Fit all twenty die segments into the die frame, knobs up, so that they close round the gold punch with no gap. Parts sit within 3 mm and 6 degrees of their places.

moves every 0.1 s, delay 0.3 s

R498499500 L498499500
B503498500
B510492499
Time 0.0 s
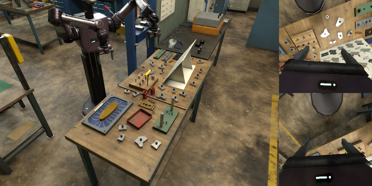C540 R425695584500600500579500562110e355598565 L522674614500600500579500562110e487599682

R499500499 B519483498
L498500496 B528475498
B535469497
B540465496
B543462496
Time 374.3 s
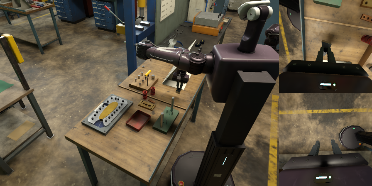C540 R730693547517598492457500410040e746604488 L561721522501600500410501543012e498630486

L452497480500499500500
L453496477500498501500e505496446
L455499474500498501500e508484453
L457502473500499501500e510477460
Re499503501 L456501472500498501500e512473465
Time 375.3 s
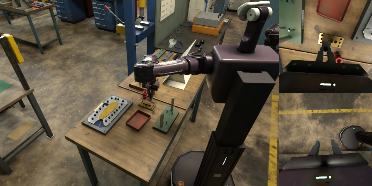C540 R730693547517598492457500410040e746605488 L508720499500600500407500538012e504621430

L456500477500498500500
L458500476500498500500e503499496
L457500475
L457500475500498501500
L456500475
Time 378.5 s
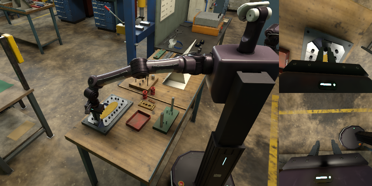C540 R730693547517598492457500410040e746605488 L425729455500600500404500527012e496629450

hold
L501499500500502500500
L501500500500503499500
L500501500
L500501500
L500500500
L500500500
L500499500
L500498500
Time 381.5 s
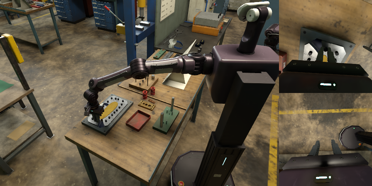C540 R730693547517598492457500410040e746605488 L424734455501600500404501529012e496632454

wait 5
L501498499500500500500
hold
hold
hold
hold
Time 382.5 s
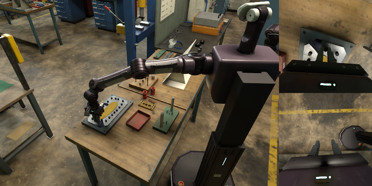C540 R730693547517598492457500410040e746605488 L424734455501600499404501530012e496632454

hold
hold
hold
L501499499500500500515
L501499499500500500507
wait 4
L501498499
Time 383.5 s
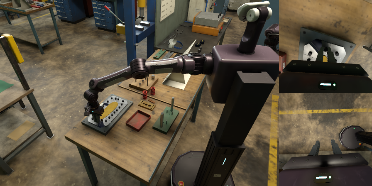C540 R730693547517598492457500410040e746605488 L424734455501600499404501530017e496632454

L501491500
L502482501
L511476504501501501500
L522473508501502500500
L532479512500503500500
L540491517500504500500e513487465
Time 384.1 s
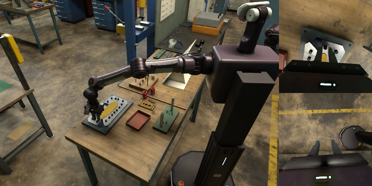C540 R730693547517598492457500410040e746605488 L424729456501600500404501530019e496628450

Re498497502 L545497521500504500500
L547498522500504499500
L548498522500504499500
L547499522501504500500e510499481
L546497521501504500500
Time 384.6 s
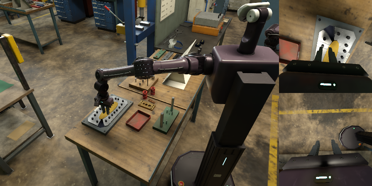C540 R730693547517598492457500410040e745604488 L444722466500600500407500536019e503619432

L545496522500504499505
L544498522500504499500
L543499522500504499504e502504497
L545499521500504500500
L547498521500505500500
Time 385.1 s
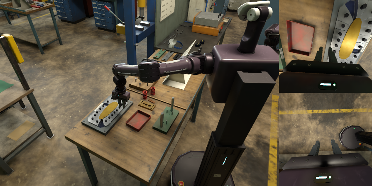C540 R730693547517598492457500410040e745604488 L469721479500600500410500543019e508618425

L548497521501505499500
L548497522500504499503e492507509
L547497523500504500500
L546497525500504500505
L544498524500504499500e485501530
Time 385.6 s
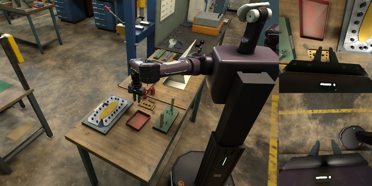C540 R730693547517598492457500410040e745605488 L495720491500600500414500551023e506620426

L544500524500504499506
L544501525500504500500
L544501525500504500500
L544500524501504500500
L546500521501505500500
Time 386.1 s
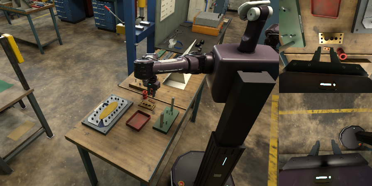C540 R730693547517598492457500410040e745604488 L520720506500600499418500557029e498623444

L547501517500505499505
L548502514500504499500
L548502511500504500497
L548502508500504500500
L548502506500504500500
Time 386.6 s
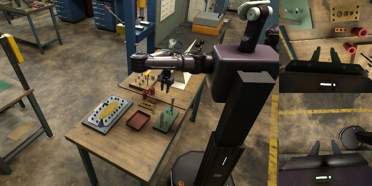C540 R730693547517598492457500410040e746604488 L545720518500600500423500564034e495632472

L549502505500504500500e524515558
L550502504500504500500e531507559
L550500503500504500500e537497558
L544500502500504500500e537490549
Re498502502 L534501501500503500500e532487537
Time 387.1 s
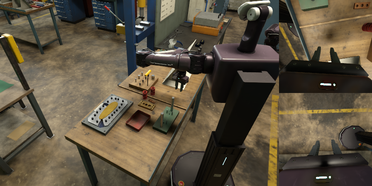C540 R730693547517598492457500410040e746604488 L572722523500600500428500569031e507640504

L524501500500502499500e524488524
L514500500
L506499500501501499500e508495507
Re498502503
L499499499
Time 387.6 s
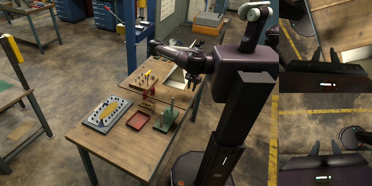C540 R731693547517598492457500410040e746604488 L592722524500600499432500573031e522635522

L499499500500500500500
hold
B505498500
B514493500
B525488500
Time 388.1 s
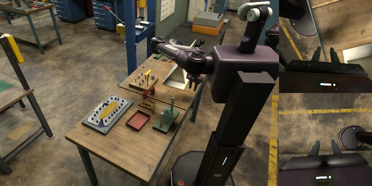C540 R730693547517598492457500410040e746605488 L593722525500600500433500574031e523633523

B534484500
B539482499
B540482499
B536483500
L498499495 B530486500
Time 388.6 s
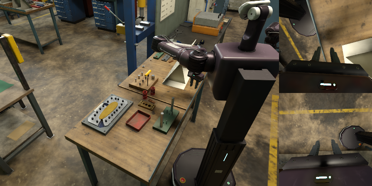C540 R736693559517598492457500410040e753604502 L599722536500600500432500574031e531633537

B520491500
B509496500
hold
hold
hold
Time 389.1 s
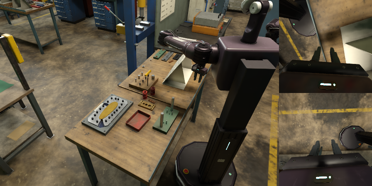C540 R746694575517598491457500410040e761605515 L608723553500600500433500574031e538633551

hold
hold
hold
hold
hold
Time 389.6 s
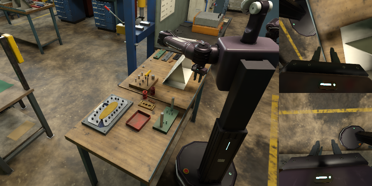C540 R745693574517598492457500410040e760605515 L607722552500600500433500574031e538633551

hold
L504500507500502500500e507494505
Re498499503 L509501517500505500500e514487510
L516503529500508500500e523481515
L520502538500510500500
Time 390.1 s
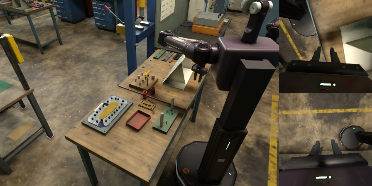C540 R745693574517598492457500410040e761604515 L608722552500600500433500574031e539632551

L523499543501511500500e528492516
L523500543500511500500
L521500543500510500500
L519499542501511499500
L517500543501512499500e530497510
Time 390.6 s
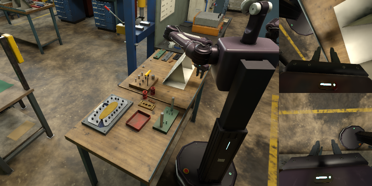C540 R745693575517598492457500410040e760604515 L618723572500600500447500585031e554626560

L516502544501512500500
L515504546501514500500
L513507545500516500500
L510510543501516500500
L508513538501516499500
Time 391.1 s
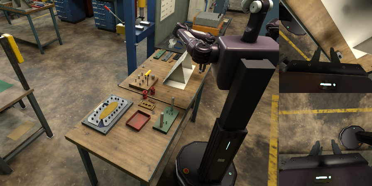C540 R745693574517598492457500410040e760604515 L629724597500600500467500595031e571626566

L504519525501512499500
L500524511501506500500
L498521502501503500500
L499513499
L498506498
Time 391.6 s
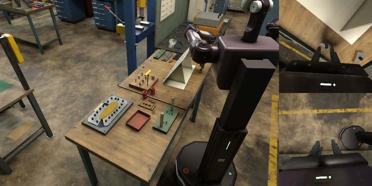C540 R745694574517598492457500410040e760604515 L634733617500600500493500600031e587632567

hold
hold
hold
hold
L497499499
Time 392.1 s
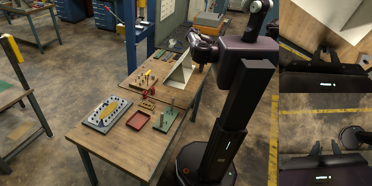C540 R745693574517598492457500410040e760604515 L634738617500600500495500600031e588635567

L496499499
hold
hold
hold
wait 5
L501501496
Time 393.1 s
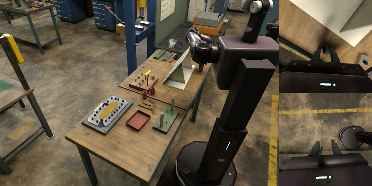C540 R745693574517598492457500410040e760604515 L633738617500600500495500600031e587635567

L503502495500500500469
hold
hold
hold
hold
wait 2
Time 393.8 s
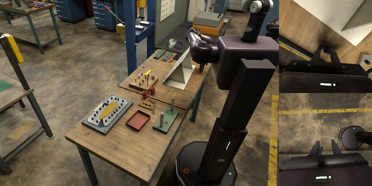C540 R745693574517598492457500410040e760604515 L634739616500600500495500600019e588635567

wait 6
L500492497
L501483496
L501472491
L501467482
L500475470
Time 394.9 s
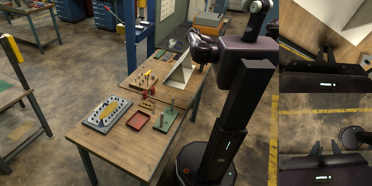C540 R745694574517598492457500410040e760604515 L634737616500600500495500600012e587633567

L499486460
L495493457499501500500e480493498
Re498499504 L491495459
L487497459
L483498460e477498495
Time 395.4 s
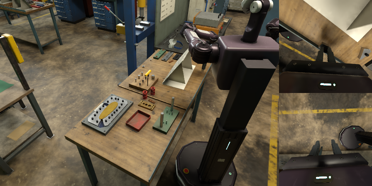C540 R745693574517598492457500410040e761603515 L635725601500600501495499600012e574625566

Re498499503 L481497463
L480499464e479498493
L483499470
L488497478
L491500484
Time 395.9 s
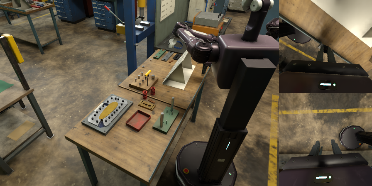C540 R745694574517598492457500410040e760604515 L627724580500600500496500600012e560625563

L494500490
L496500494
hold
hold
hold
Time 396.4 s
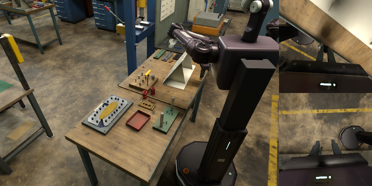C540 R745693574517598492457500410040e760603515 L622724571500600500496500600012e555624561

B497502500
B488506500
B476512500
B464518501
B455523501
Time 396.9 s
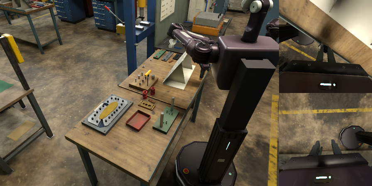C540 R745694573517598491457499410040e759603513 L621724569500600499496501600012e554624559

B449527501
B448528501
B449526502
B454523502
B462520501
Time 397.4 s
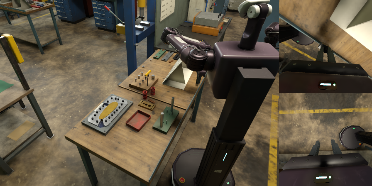C540 R729693548517598492457500410040e745603489 L605724544500600500496500600012e539624534

B472515500
B483509500
hold
hold
hold
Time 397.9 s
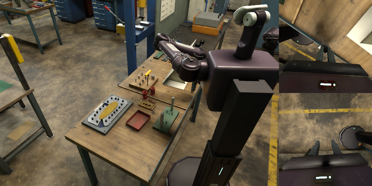C540 R718693530518598492457500410040e733603472 L594724526500600500495500600012e528625516

hold
hold
hold
hold
hold
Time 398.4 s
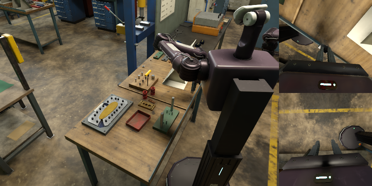C540 R719694531517598492457500410040e734603472 L595724527500600500495500600012e528624516

hold
hold
L491497497500502500500
L481496495500504500500
L470496493500507500500
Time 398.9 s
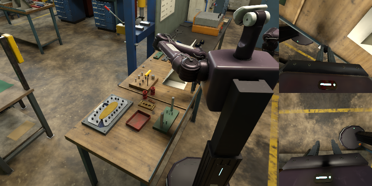C540 R718694531517598492457500410040e734603472 L595724526500600500495500600012e528624516

L462497493500510500500
L459496493500510500500
L459496491500510500500e466495474
L458496489500510500500
L457496488500510500500
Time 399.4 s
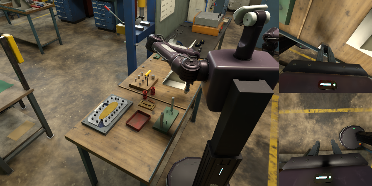C540 R718693531517598492457500410040e734603472 L578723523500600500510500600012e513623507

L457496488500510500500
L457496489500511500500
L458496489500511500500
L458496487500510501500
L459497484500510501500
